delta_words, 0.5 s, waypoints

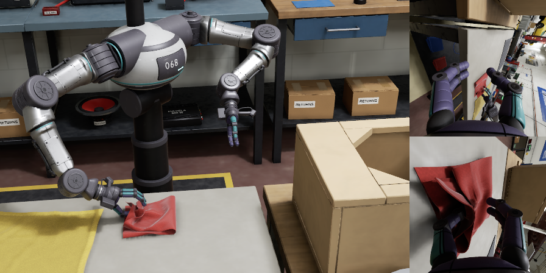R -179 831 1184, 86 50 11, 50 -86 7, 24, tips 0 -18 96, 8 17 97, -8 17 97. L 63 769 1403, 7 55 -83, 5 -84 -54, 23, tips 0 18 96, 8 -17 96, -8 -17 97. Camera 1760, -1 47 88, 100 2 0

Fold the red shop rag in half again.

R left 31 up 23 near 5 tipnear 2 tipleft 12 open 1t500500500i500500500m500500500 L right 0 close 1t500500500i500500500m500499500
